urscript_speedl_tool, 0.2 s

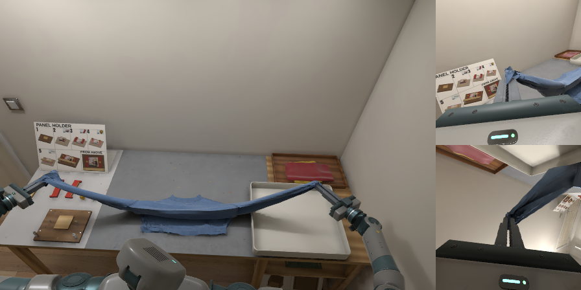R 481 1036 780, -49 14 86, -87 0 -50, 6. L -762 1037 825, 53 14 84, 85 0 -53, 3. Base. Camera 1349, 1 70 71, 100 -2 0

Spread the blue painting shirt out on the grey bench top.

speedl(in_tool([-0.012, 0.105, 0.064, -0.20, 0.41, 0.07]), a=5) # right
rq_move(243) # right
speedl(in_tool([0.005, 0.074, 0.037, -0.16, -0.37, -0.08]), a=5) # left
rq_move(252) # left
set_base([0.000, 0.000, 0.00])
